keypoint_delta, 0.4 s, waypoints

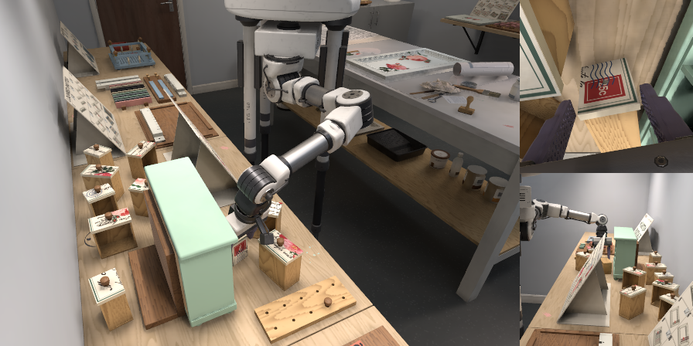R -54 648 663, -21 95 22, -71 1 -71, 66. Base. Camera 718, 0 55 83, 100 0 0

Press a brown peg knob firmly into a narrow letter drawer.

R497512503500500499500500499 B500500500
